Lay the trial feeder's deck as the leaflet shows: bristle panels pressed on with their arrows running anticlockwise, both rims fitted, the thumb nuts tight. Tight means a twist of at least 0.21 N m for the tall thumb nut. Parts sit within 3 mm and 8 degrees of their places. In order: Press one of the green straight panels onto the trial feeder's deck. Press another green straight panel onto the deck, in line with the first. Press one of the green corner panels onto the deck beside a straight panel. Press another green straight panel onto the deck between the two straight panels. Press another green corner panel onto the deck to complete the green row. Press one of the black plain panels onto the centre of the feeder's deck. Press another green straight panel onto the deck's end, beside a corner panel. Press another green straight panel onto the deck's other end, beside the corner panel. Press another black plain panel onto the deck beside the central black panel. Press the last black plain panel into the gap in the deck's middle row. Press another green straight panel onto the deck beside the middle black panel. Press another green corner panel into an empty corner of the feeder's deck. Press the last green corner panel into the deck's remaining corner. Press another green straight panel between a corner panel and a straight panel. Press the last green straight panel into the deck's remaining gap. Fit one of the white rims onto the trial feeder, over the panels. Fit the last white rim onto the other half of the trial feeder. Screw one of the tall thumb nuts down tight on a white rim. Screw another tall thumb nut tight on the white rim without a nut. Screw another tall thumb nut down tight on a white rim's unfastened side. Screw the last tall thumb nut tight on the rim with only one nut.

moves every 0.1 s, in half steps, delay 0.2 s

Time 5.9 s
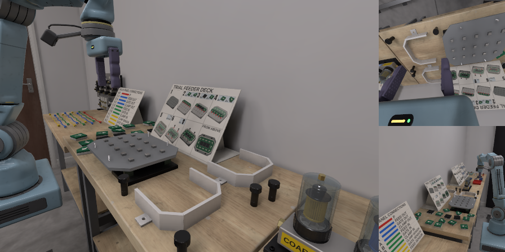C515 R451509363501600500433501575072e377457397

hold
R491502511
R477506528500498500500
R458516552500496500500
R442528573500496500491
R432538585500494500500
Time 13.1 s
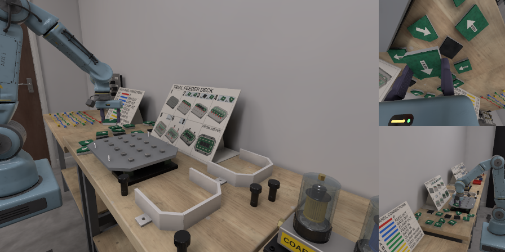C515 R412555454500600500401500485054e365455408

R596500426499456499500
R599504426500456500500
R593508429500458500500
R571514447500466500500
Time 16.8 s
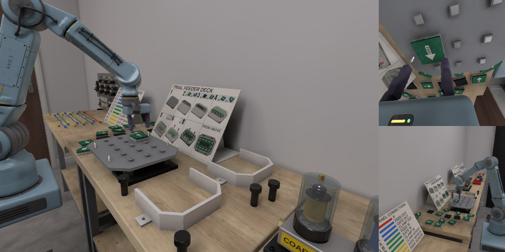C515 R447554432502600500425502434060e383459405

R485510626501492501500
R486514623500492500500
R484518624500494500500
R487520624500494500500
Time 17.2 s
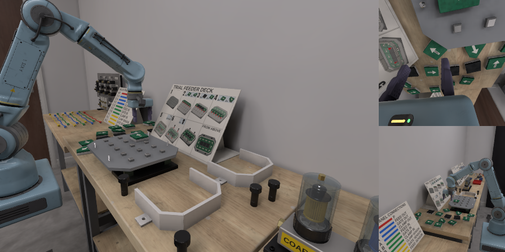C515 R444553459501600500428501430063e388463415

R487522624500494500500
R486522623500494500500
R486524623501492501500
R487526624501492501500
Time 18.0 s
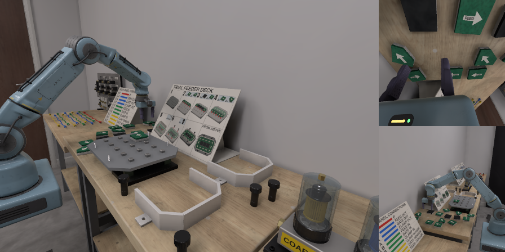C515 R438563513500600500436500423063e399483448

R489532592503494500500
R494528559
R500514528
hold
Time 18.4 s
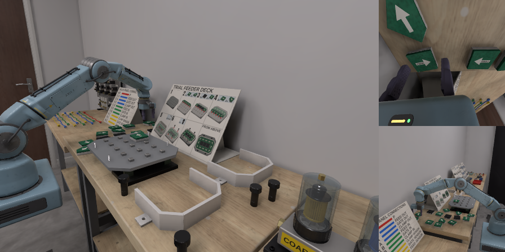C515 R434570538500600500439500420063e400501466

R501500499
hold
R500502500
R500514500
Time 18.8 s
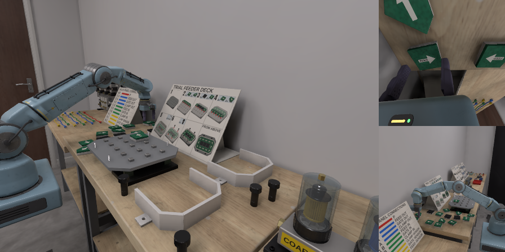C515 R434572541500600500440500420063e400505469

R500528503499500499500
R501530501
R500522500
R500512500
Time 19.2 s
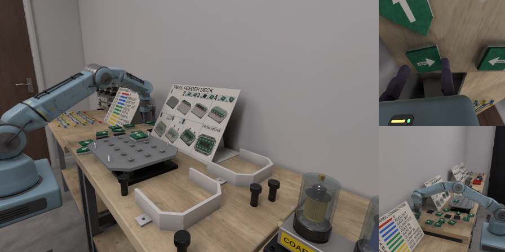C515 R434575541500600500440500420063e400506470

R500506500500500500460
R501502501500500500460
R501500501500500500460
R501500501500500500460
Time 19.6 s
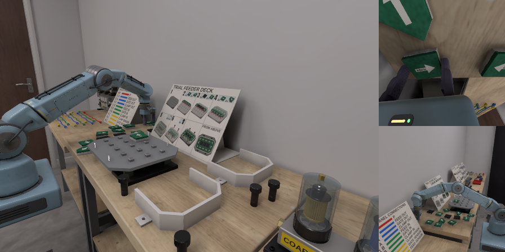C515 R434578542500600500440500420059e401508470

R500500500500500500490
R500500500500500500490
R500500500500500500490
hold
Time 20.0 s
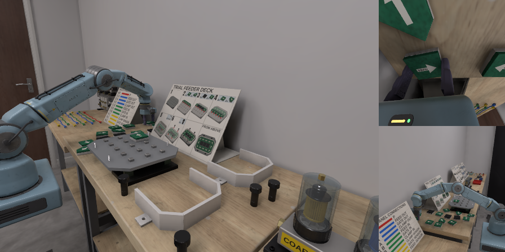C515 R435578542500600500440500420054e401508470

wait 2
R500474500
R500448497
R496426484
R493420465500502500500
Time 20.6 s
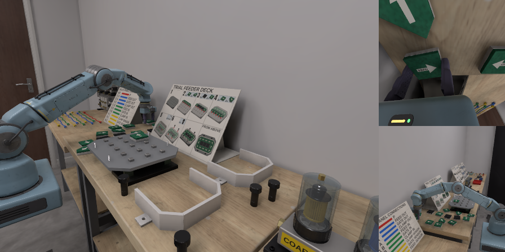C515 R435574542500600500440500420054e400507470

R492442435500510500500
R494470414499516501500
R500484400499524501500
R506484388500532500500
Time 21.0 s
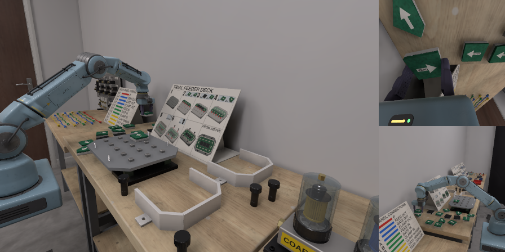C515 R433561531500600500436500423054e398495462

R514484380500538500500
R523484377500542500500
R527484379500546500500
R529486380499548501500
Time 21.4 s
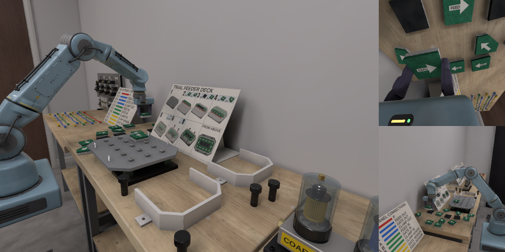C515 R435558506500600500419500442054e395478445

R531488383499548501500
R536488385500550500500
R537488386500552500500
R538490385499554501500
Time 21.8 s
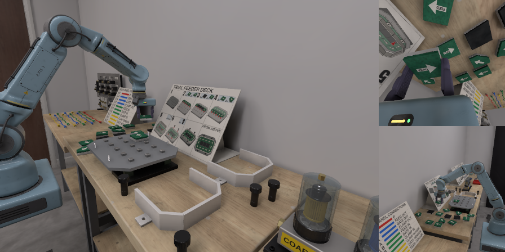C515 R442555480500600501403500475054e391469430

R540492386499554501500
R543492386500554500500
R545494386500556500500
R545498389499556501500
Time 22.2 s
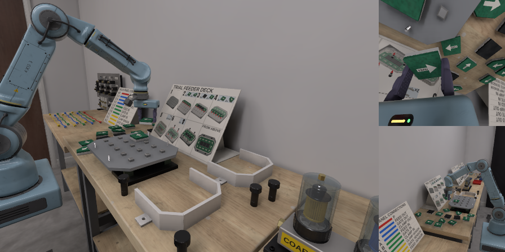C515 R452553451500600501402499522054e389464417

R547502388499556501500
R547506388500556500500
R541514404500550500500
R529524433499536501500
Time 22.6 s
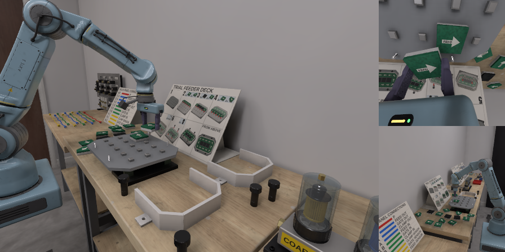C515 R461553430499600501418498557054e391463412

R518522461497520500500
R507510485499510499500
hold
hold
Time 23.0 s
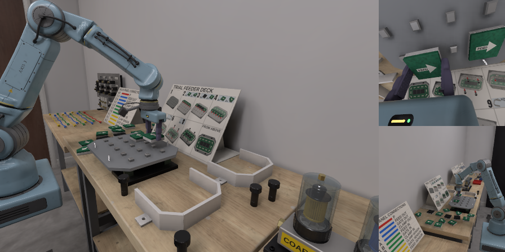C515 R467557416499600501433499575054e397466409

R500500500
R500502500
R500506500
R500512497499500499500
R500516497
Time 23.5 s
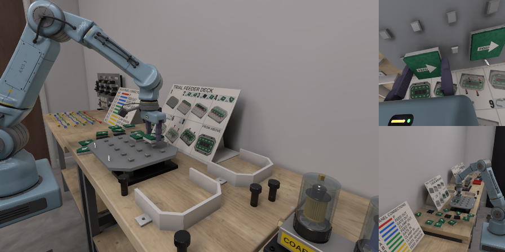C515 R467557416499600501434499575054e397466409

R500520500
R500522500
R500522500
R500528500
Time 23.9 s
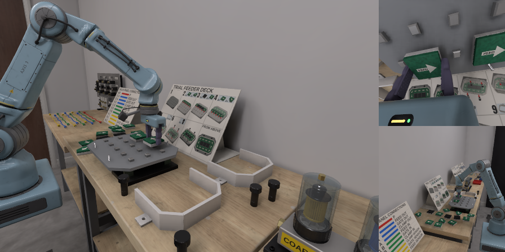C515 R467562416500600501434500575054e399467410

R500534500
R500528500
hold
R500512500
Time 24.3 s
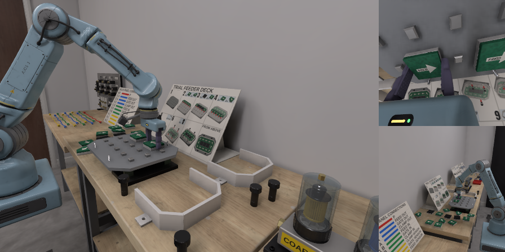C515 R467564416501600500434501575054e400467410

R500498500
R500494500
hold
hold
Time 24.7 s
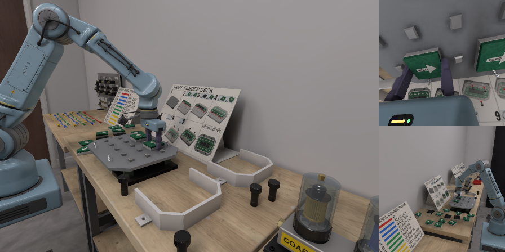C515 R467564416501600500434501575054e399467410

R500494500503500503510
R500494500503500503506
hold
hold
R500498500
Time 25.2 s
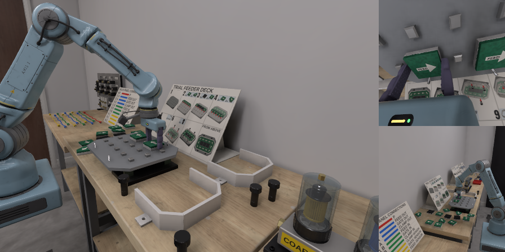C515 R467563416500600500434500575061e399467410

R499494501
R499482501
R499464501
R491458520500502500500
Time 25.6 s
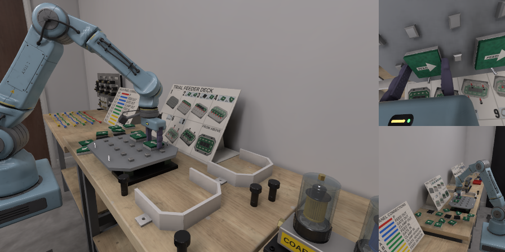C515 R467562416500600501434499575060e398467410

R475464558500508497500
R462478590500512494503
R456490604500514494500
R457498608501516496500
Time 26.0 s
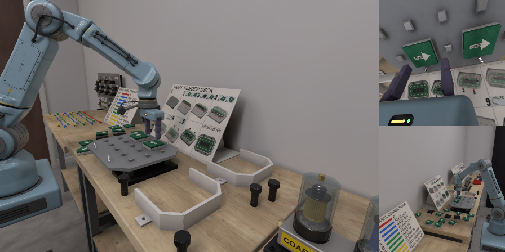C515 R464555422501600501436500577060e394464411

R460502611503514494500
R462504613503514494500e475502546
R465506610501514496500
R467508610501514496500
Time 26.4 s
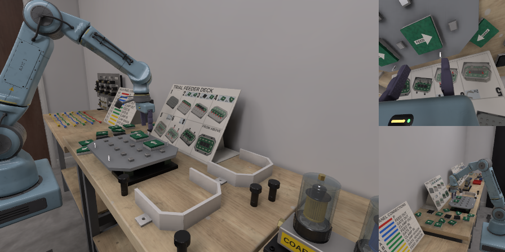C515 R455554445506600502445502584063e386463418

R470508610503514494500
R473510613503514494500
R476514613503514494500
R481516616503514494500
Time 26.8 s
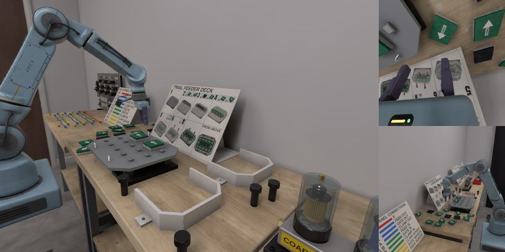C515 R447555470510600503455502589063e383465430

R486518614503512494500
R493520613504512496500
R498522613504512496500
R508526612503510497500
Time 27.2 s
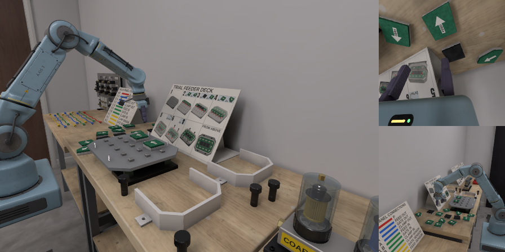C515 R443558495514599503465502594063e382472444

R517530612501510496500
R528532604503508497500
R537534595503506497500
R546534578503504497500
